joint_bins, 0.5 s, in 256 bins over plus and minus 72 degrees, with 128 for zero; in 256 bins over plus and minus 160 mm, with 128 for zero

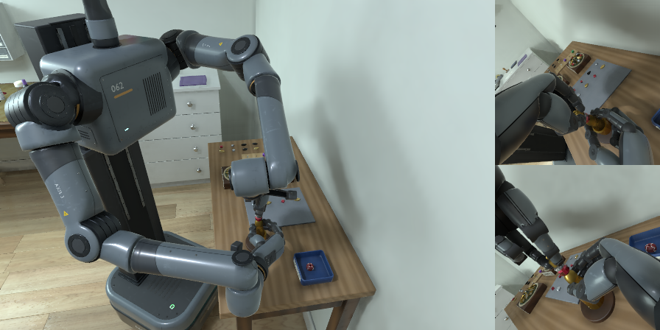R joints 23 19 -15 76 101 -81 -4, 498 -23 838, -67 70 -26, 72 69 0, 16, tips 17 29 124, 25 60 124, 6 63 124, -14 43 56. L joints 100 12 -108 58 -70 101 -13, 495 -22 899, 0 0 -100, 33 -94 0, 4, tips 17 -36 123, 24 -56 124, 6 -58 124, -13 -41 58. Torso joints 642. Base. Camera 709 -512 1441, -37 72 -59, 89 45 0

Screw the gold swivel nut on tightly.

128 128 128 128 128 128 128 3 128 128 128 128 128 128 128 128 128 128 128 128 144 144 125 178 86 93 74 0 128 128 128 128 128 128 128 128 128 128 127 127 128 128 128 128
